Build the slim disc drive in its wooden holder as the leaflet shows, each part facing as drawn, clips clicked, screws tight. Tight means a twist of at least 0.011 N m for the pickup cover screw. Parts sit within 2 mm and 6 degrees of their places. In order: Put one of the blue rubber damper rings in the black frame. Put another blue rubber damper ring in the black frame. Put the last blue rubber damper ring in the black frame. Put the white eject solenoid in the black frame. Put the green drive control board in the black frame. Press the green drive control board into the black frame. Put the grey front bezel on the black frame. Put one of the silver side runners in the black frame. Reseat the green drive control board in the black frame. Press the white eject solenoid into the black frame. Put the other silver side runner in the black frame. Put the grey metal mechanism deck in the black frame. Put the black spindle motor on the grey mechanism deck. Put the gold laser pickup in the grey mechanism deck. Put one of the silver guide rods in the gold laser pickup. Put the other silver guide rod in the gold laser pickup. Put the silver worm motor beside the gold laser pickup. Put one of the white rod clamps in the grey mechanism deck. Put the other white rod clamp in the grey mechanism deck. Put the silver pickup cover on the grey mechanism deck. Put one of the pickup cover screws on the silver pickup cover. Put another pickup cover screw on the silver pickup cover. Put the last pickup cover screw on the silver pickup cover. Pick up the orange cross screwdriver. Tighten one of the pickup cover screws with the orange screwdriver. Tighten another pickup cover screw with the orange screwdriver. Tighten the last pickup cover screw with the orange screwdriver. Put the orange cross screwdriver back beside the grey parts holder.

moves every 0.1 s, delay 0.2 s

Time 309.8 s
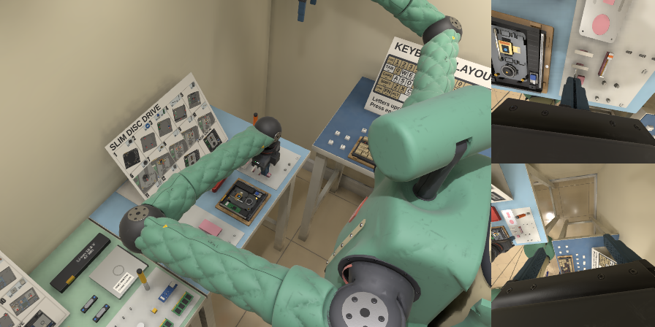C551 R551691577500600500543500590110e660690543 L514786472500600500553500585002e437715371

L477498477
L477499476
L478500477
L481501480
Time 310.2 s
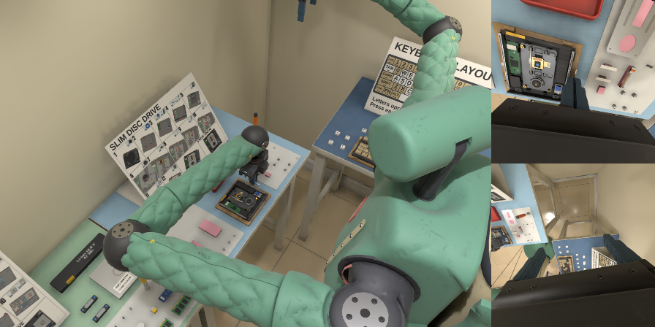C551 R551691577500600500543500590110e660690543 L504786463500600500553500585002e431714359

L486502485
L491503490
L495504495
L499503497
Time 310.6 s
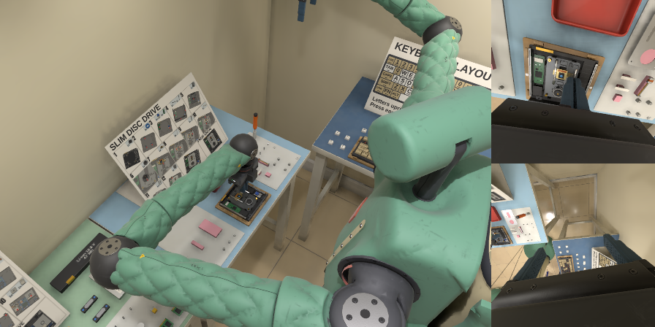C551 R551691577500600500543500590110e660690543 L497787455500600500553500585002e428714351

L500501498
hold
hold
hold
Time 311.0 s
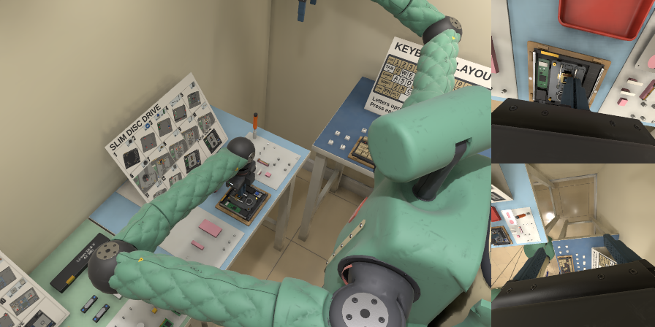C551 R551691577500600500543500590110e660690543 L496789455500600500553500585002e428714350

L500500499
L500501499
hold
L501499499500500500515
L501499499500500500505
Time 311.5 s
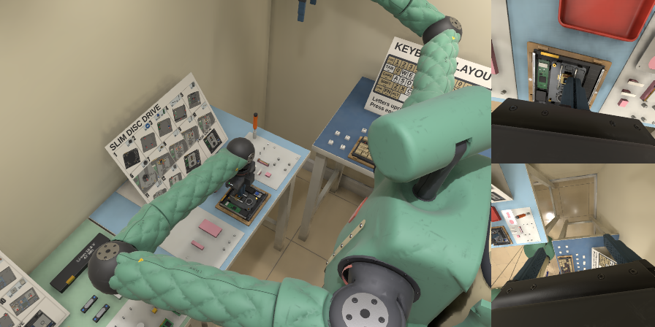C551 R551691577500600500543500590110e660690543 L495789455500600500553500585002e428715350

hold
L500498499500500500497
L500498499500500500503
hold
